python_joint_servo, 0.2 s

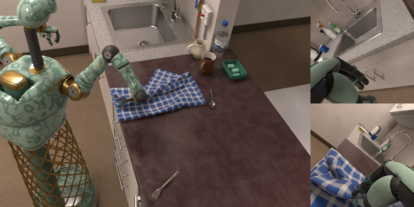R joints 151 22 -81 112 -117 91 32, 239 -367 57, 14 19 -97, 83 51 22, 0, tips 11 31 105, 18 36 103, 3 39 106. L joints 147 70 64 134 93 75 -126, 345 190 103, 0 0 -100, -98 17 0, 22, tips 13 -22 105, 18 -57 106, 4 -57 106. Torso joints 683. Camera -709 -927 1173, 63 30 -72, 48 -88 5
right.servo_j([2.629, 0.388, -1.411, 1.955, -2.040, 1.586, 0.565])
right.gripper.move(0.000)
right.move_thumb(0.011, 0.031, 0.105)
right.move_index(0.018, 0.036, 0.103)
right.move_middle(0.003, 0.039, 0.106)
left.servo_j([2.566, 1.213, 1.112, 2.331, 1.620, 1.305, -2.205])
left.gripper.move(0.022)
left.move_thumb(0.013, -0.022, 0.105)
left.move_index(0.018, -0.057, 0.106)
left.move_middle(0.004, -0.057, 0.106)
torso.move(0.683)

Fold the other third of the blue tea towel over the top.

right.servo_j([2.614, 0.426, -1.373, 1.856, -2.121, 1.630, 0.523])
right.move_thumb(0.018, 0.069, 0.082)
right.move_index(0.014, 0.015, 0.089)
right.move_middle(0.005, 0.025, 0.097)
left.move_thumb(0.012, -0.022, 0.105)
left.move_middle(0.004, -0.057, 0.105)
